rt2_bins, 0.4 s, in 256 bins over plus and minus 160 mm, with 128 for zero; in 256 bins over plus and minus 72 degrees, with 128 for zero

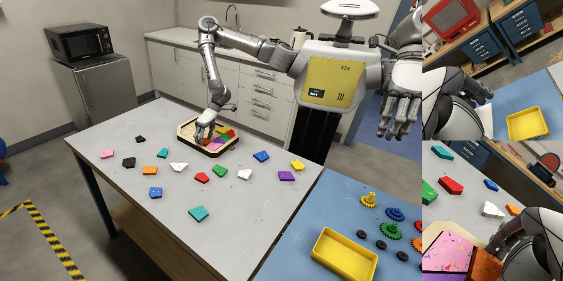R 443 -475 892, 13 -5 -99, 94 -30 14, 44, tips 14 20 134, 26 80 135, 6 80 135, -11 47 60. L 616 117 1240, 0 0 -100, -100 0 0, 104, tips 9 10 133, 25 -112 135, 7 -113 135, -11 -113 131. Base. Camera 1261 -58 1543, -74 -34 -58, -42 91 0

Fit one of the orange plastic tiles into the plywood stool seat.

0 131 129 128 128 128 128 183 128 128 129 128 128 128 128 128 128 128 128 128 128 128 128 128 128 128 0 128 128 128 128 128 128 128 128 128 128 128 128 128 128 128
